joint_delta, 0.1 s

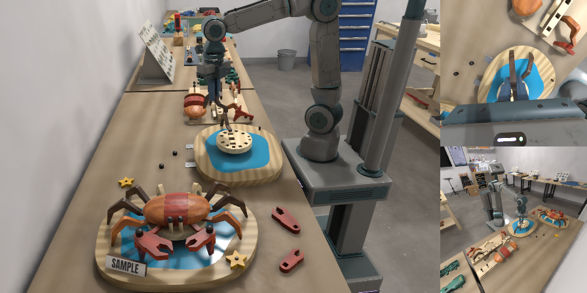R joints 42 5 44 103 -4 74 60, 468 -8 174, 0 -1 -100, -84 -55 1, 10. Torso joints 392. Base. Camera 594 1050 593, -12 -86 -50, -99 14 0

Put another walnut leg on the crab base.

R505523530530484454518490 B500500500
